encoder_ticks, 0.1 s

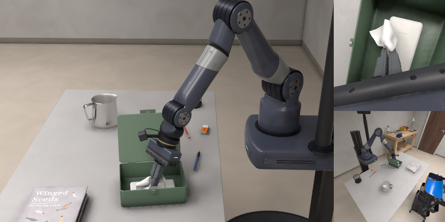R joints -37 46 91 0 19 -2, 484 327 48, 31 24 -92, 63 -77 1, 2. Torso joints 455. Camera 368 1576 887, 5 -90 -43, -100 -6 -1
1621,2576,3085,2054,2270,2023,2,455

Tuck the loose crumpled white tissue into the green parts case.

1622,2591,3085,2054,2256,2021,42,455
